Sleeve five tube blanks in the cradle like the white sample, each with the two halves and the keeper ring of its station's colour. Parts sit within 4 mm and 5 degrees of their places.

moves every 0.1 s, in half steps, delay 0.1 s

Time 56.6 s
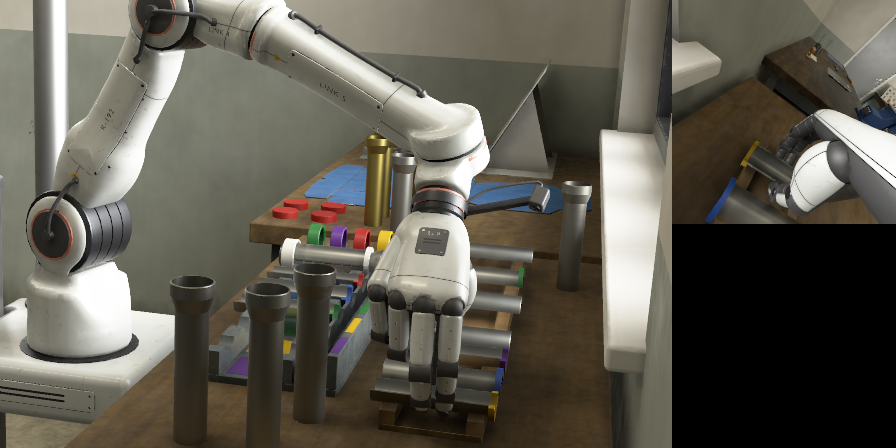C513 R532619544499600503478502403036t521536676i533593678m509593677r485560580l468559572e448521624

hold
R498494501r500502499
R498482501
R498468501
R497452503
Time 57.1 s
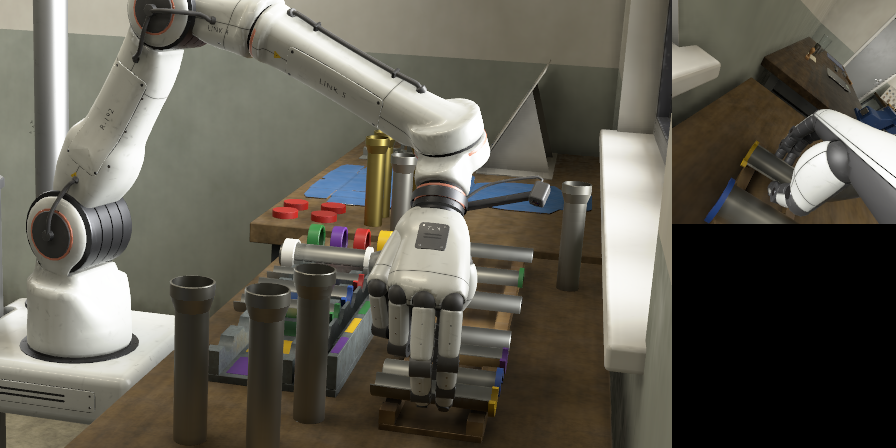C513 R532616544499600503478502403036t521536676i533593678m509593677r486561580l468559572e447521624

R495442509
R495440531
R494452558
R492472574499498503500
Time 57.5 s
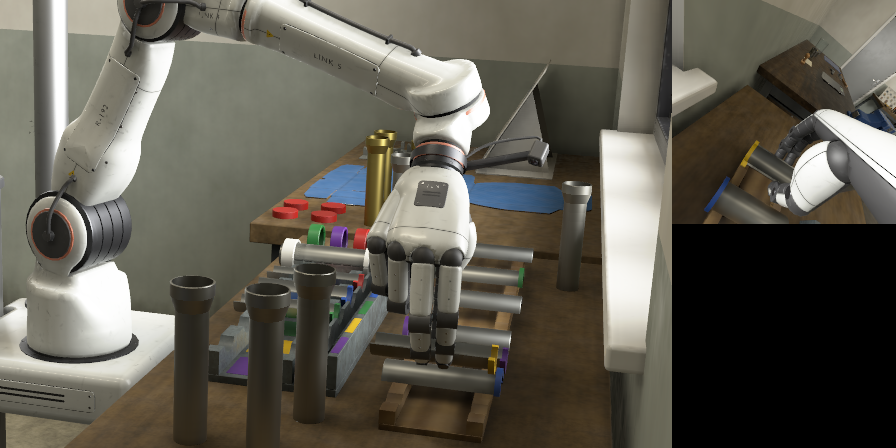C513 R531604551499600502478502403036t521536676i533593678m509593677r486561580l468559572e443518628

R490486579
R481496577
R469498576502500499500
R452500568
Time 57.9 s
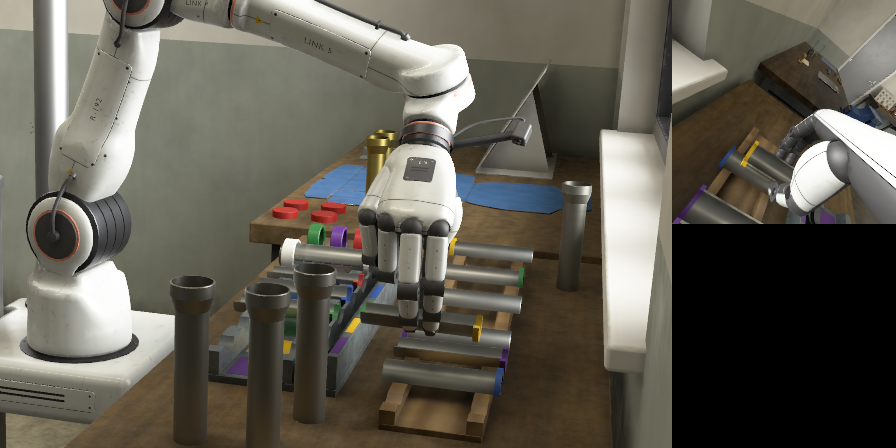C513 R527603568499600501478501402036t521536676i533593678m509593677r486561580l468559572e435515635

R441500558
R433502551
R430504543
R427504542
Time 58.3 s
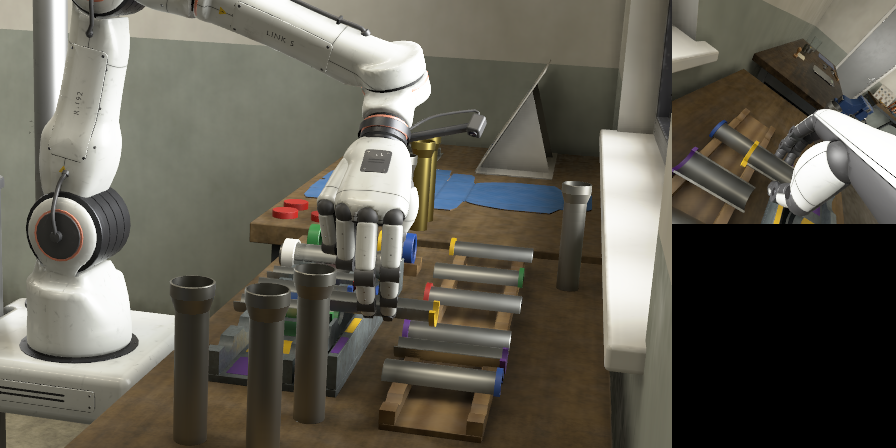C513 R513603579500600501479501402036t521536676i533593678m509593677r486561580l468559572e420512641

R427500542
R427500542
R428500540
R430502539
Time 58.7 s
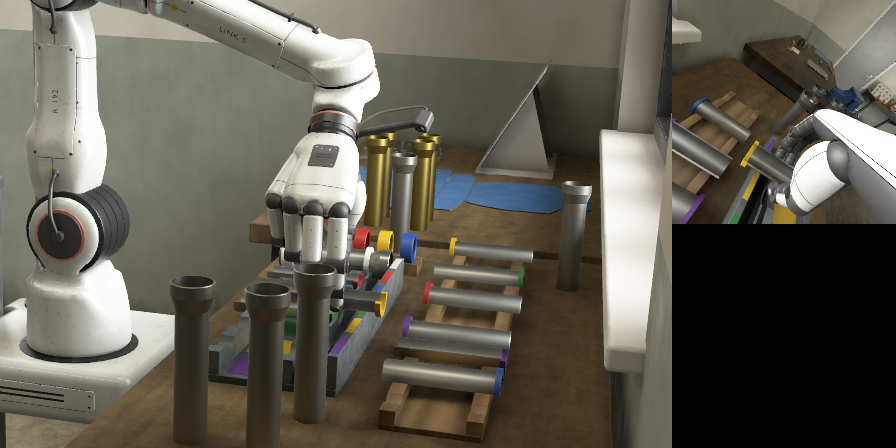C513 R498604589500600501479501402036t521536676i533593678m509593677r486561580l468559572e403512645

R431506536
R440518532
R451528527
R472532515
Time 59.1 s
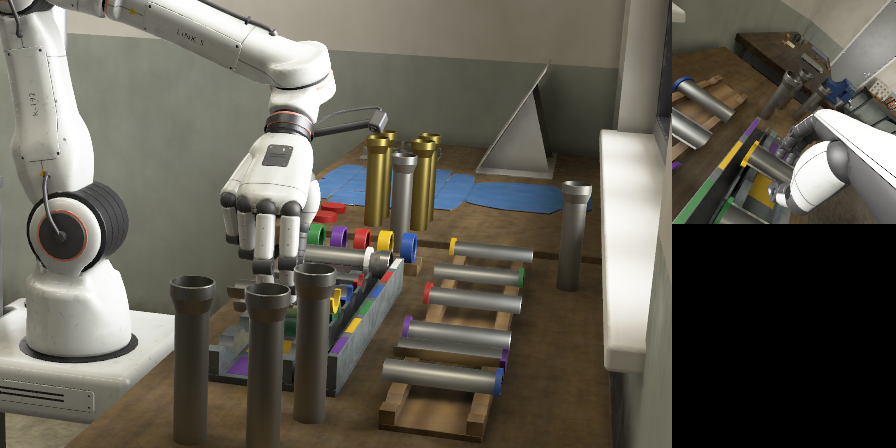C513 R485608596500600502479501402036t521536676i533593678m509593677r486561580l468559572e390514647

R491528504t500514497m499492498
R497518499
hold
hold
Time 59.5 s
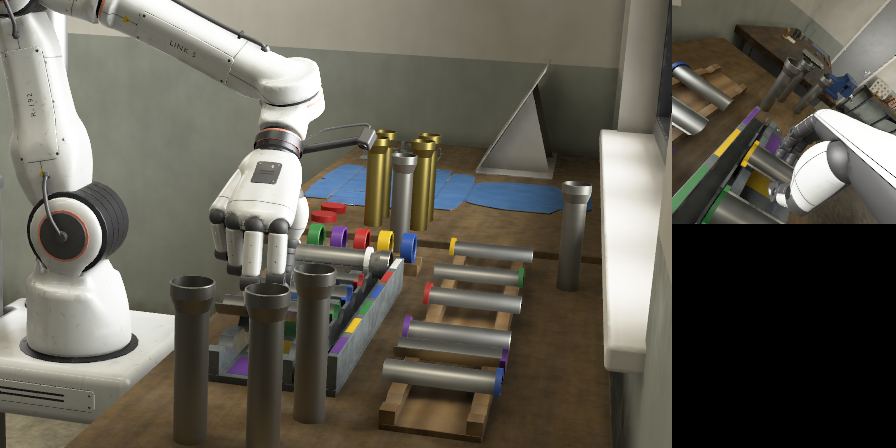C513 R483612597499600502478502402036t521536676i533593678m509593678r486561580l468559572e390514647

R500498500
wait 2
R502500499
R501502497
hold
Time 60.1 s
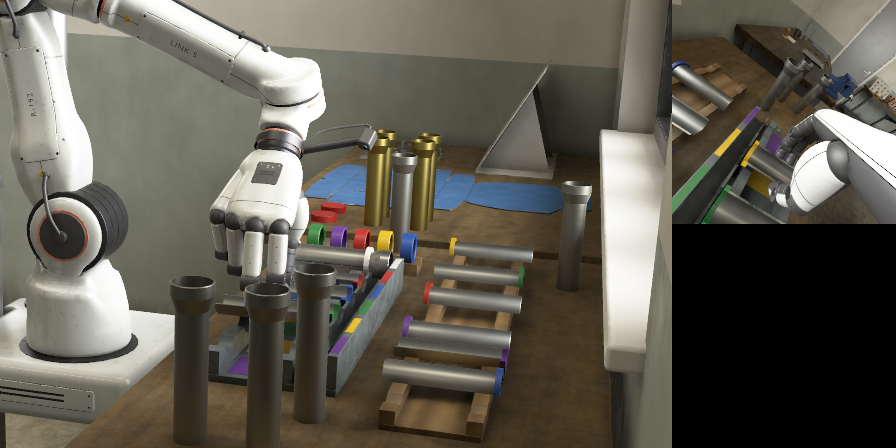C513 R484612596499600502478502402036t521536676i533593678m509593678r486561580l468559572e391514646

hold
R500498500
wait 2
R499500498500502500500
R499504498
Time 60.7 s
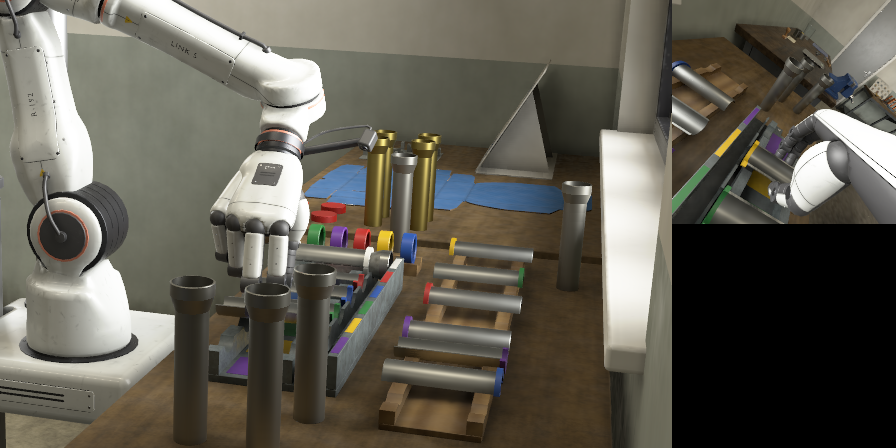C513 R484612596499600502478502402036t521536676i533593678m509593678r486561580l468559572e391514646

R499506498500502500500
R499508498
R497508499
R498508501
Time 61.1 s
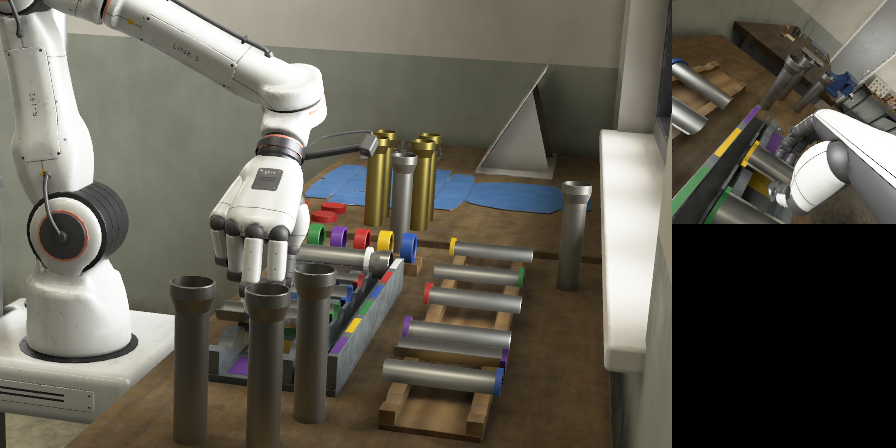C513 R483614596499600502477502403036t521536676i533593678m509593678r486561579l468559572e392514646

R500508500
R502508499
R500506500
R500504500
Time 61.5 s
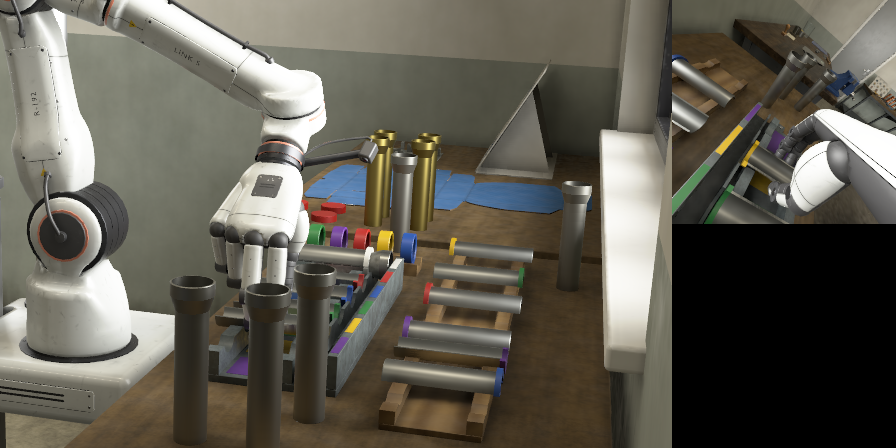C513 R483616596499600502477502403036t521536676i533593678m509593678r486561580l468559572e393514646

hold
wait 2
R499500498
hold
hold
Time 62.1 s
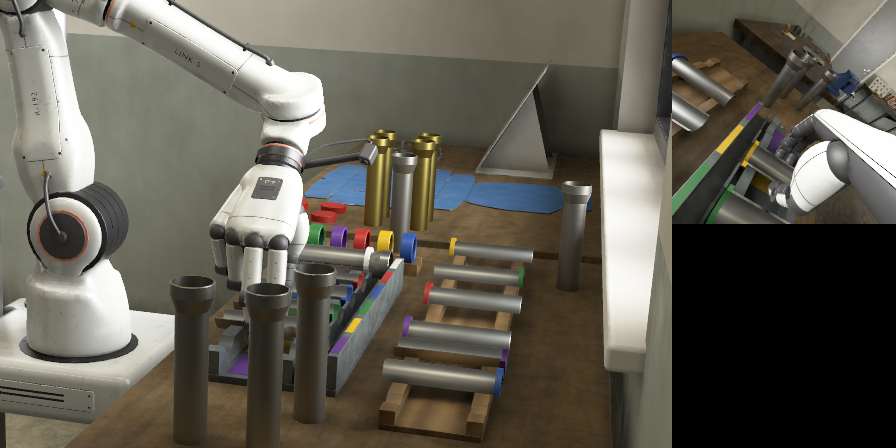C513 R483617596499600502477502403036t521536676i533593678m509593678r486561580l468559572e393513646

hold
R500500500t500507499i500497500m500496499
Rt499500500i500499500m500499500
Rt500499500i500501500m500501500
Rt500499500i500502500m500502500
Rt500498500i500502500m500502500
Rt500498500i500503500m500503500
Rt501494500i500508500m500509500r500497504l501498505
Rt501496500r500498504l501498504
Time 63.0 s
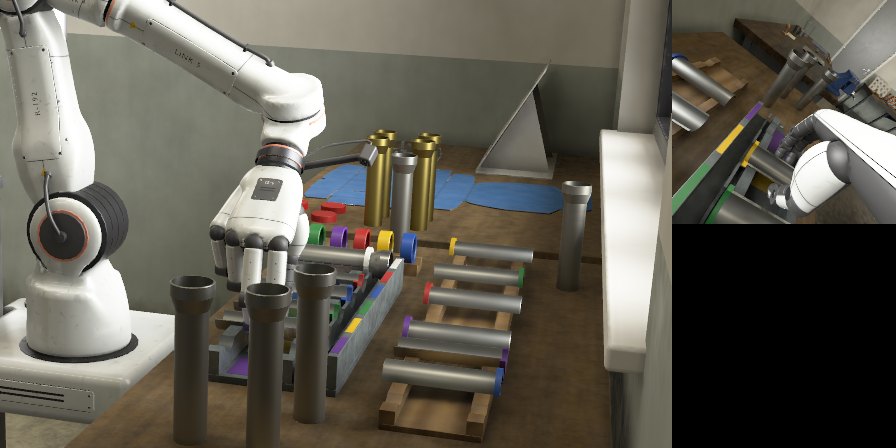C513 R484617596499600502477502403044t520532677i533597678m509597678r486561580l468559572e393513646

Ri500505500r500497509l501498508
Rl501499505
Rr500500505
Rr500500503l501500502
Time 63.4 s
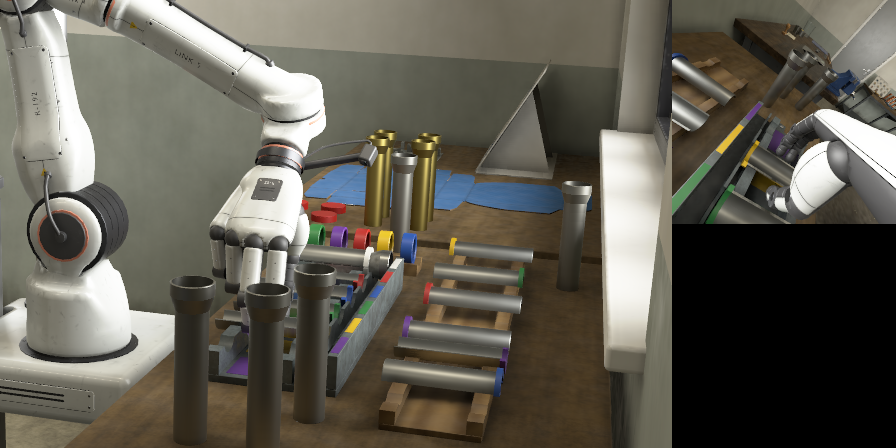C513 R484617596499600502477502403054t521529677i534604678m509604678r486558589l469556580e393513646

Rr500500503l500500502
Rr500500503l500500503
R500492500r500499502
R502478499l501500502
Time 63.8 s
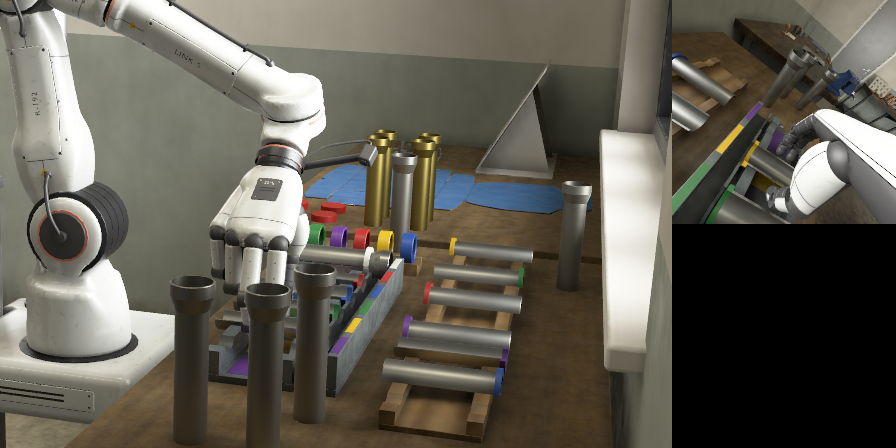C513 R484617596499600502477502403054t521529677i534604678m509604678r486558593l469556583e393514646

R505460497
R510444498500498500500
R529448491
R557468485
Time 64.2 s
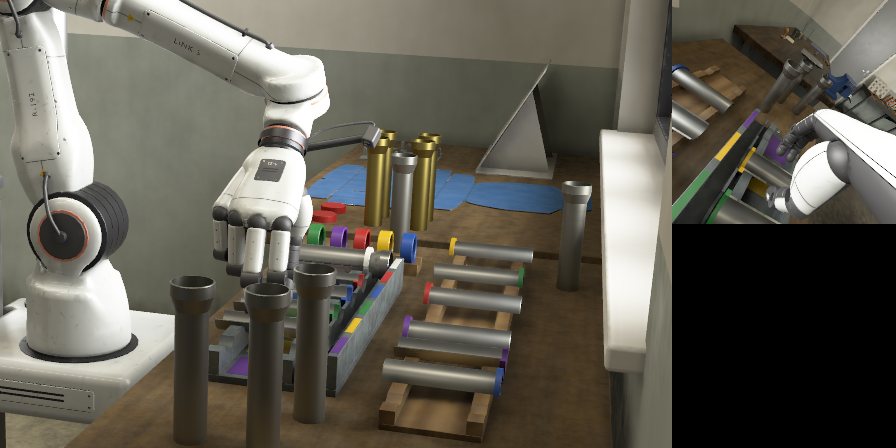C513 R485607596499600502478502402054t521529677i533604678m509604678r486557594l470556585e392514646

R579488479
R587500479
R587502479
R585498478
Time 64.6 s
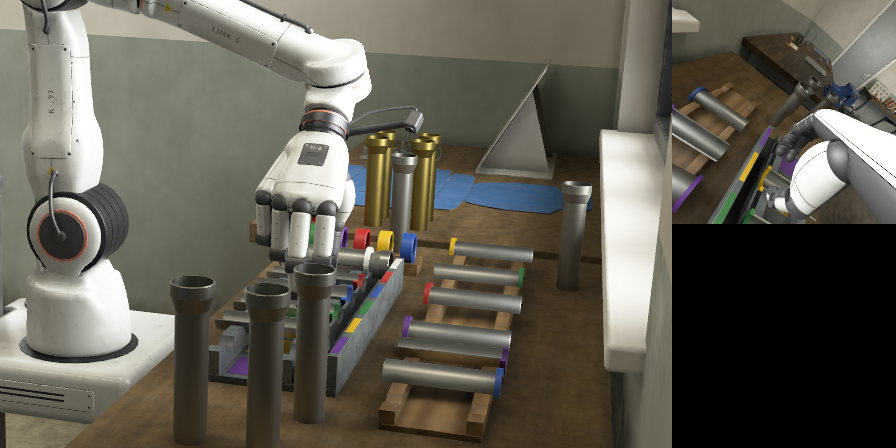C513 R503605591498600502478502403054t521529677i533604678m509604678r486557594l470556585e412511643

R587496478
R587498479
R585500483
R583502484
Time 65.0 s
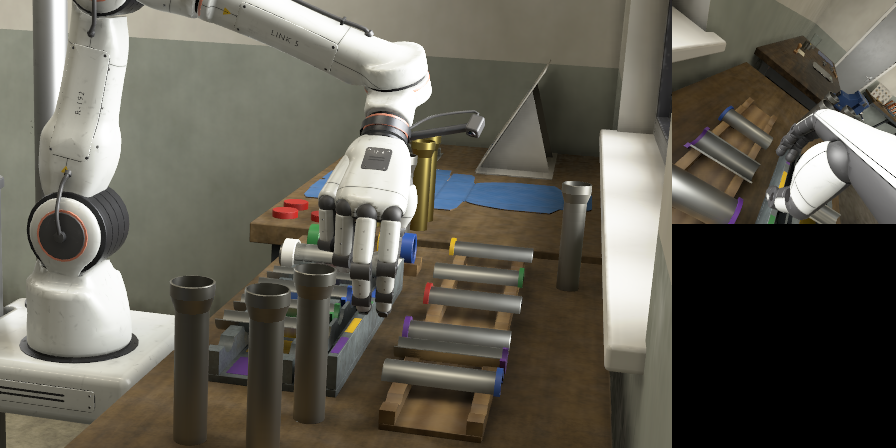C513 R522604587498600503478502403054t521529677i533604678m509604678r486557594l470556585e431513639

R582508482
R576520478
R559536479
R530554488
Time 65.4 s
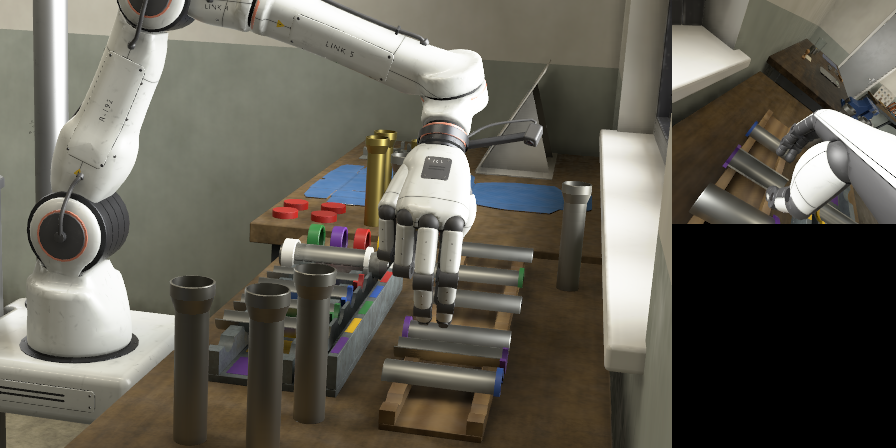C513 R539608583498600502478502403054t521529677i533604678m509604678r486557594l470556585e447519636

R507556497
R497546499
R496528500
R496512500
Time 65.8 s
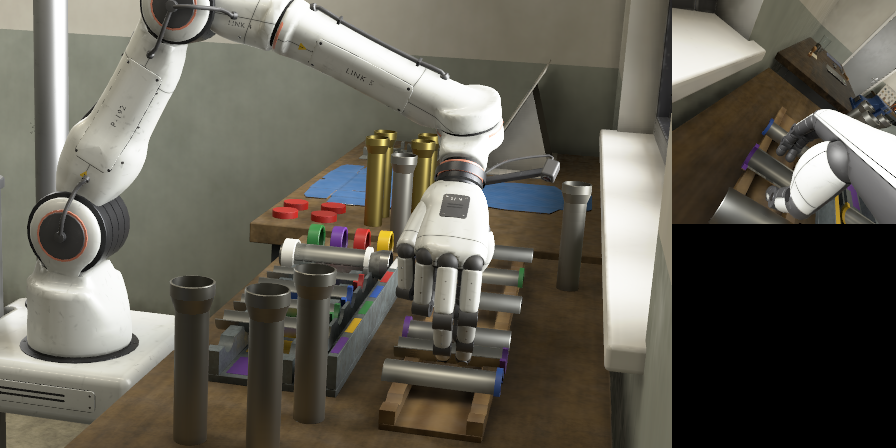C513 R542619582498600502478502402054t521529677i533604678m509604678r486557594l470556585e450520635

R497500499
hold
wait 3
R496498500
hold
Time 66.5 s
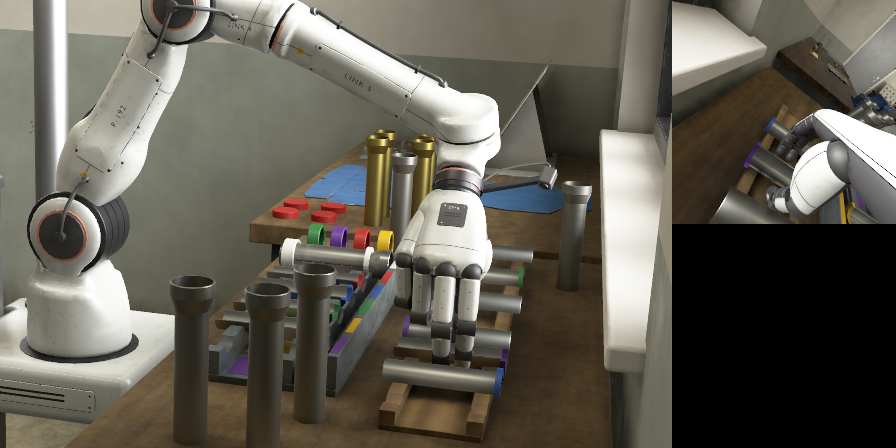C513 R541620582499600502478502402054t521529677i533604678m509604678r486557594l470556585e450520635

hold
R498498501
hold
Rt500503500i500497500m500496500
R497496503t500505500i500495500m500494500
R498494505t500505500i500495500m500494500
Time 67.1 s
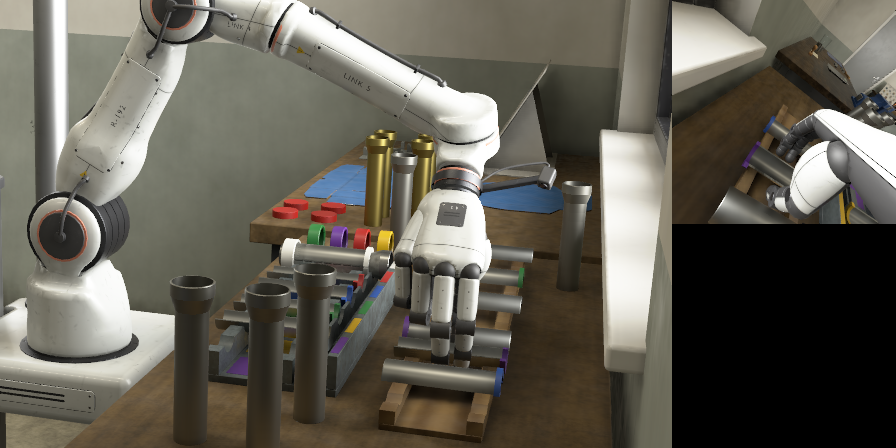C513 R541619582499600502478502402048t521531677i533601678m509601678r486557594l470556585e449520635

R497494503t500504500i500495500m500494499
R498496501t500504500i500495500m500494500
Rt500504500i500495500m500494500
Rt499500500i500499500m500500499
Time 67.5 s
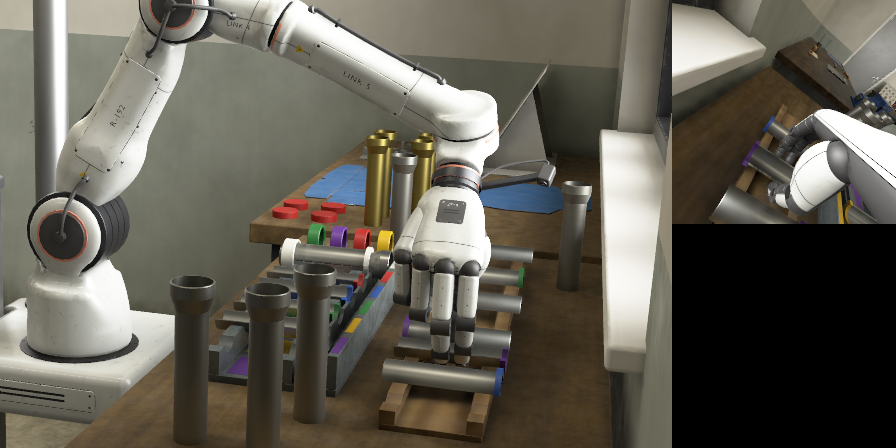C513 R541619582499600502478502402039t521535677i534596678m509596678r486557594l470556585e449520636

Rt500505499i500498499m500497498r500500499l500500499
Rt501511498i499495499m500495498r500500496l500500496
Rt501515496i499493498m500492497l501500496
Rt501514497r500500496l501501496
Rt501514497i499492498m499491498r500500496l501501496
Rr500501496
